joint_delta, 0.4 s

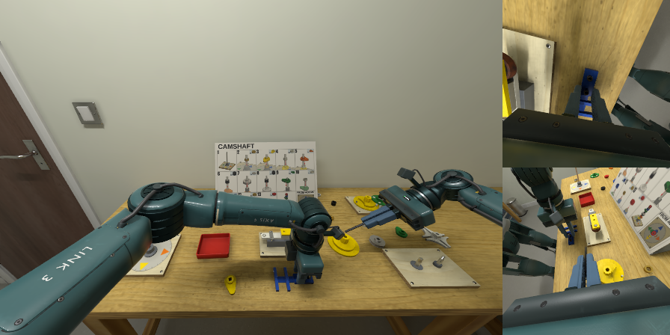R joints 59 70 -56 79 -46 86 -84, 460 -330 964, -1 82 -58, 100 0 -1, 4. L joints 86 -9 -100 76 -92 80 -4, 391 -135 847, 0 0 -100, -100 0 0, 20. Torso joints 355. Base. Camera 121 -1 1312, 89 -1 -46, -1 -100 0

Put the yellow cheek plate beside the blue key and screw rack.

R500500500500500500500496 L528502525504522526499518 B500500500
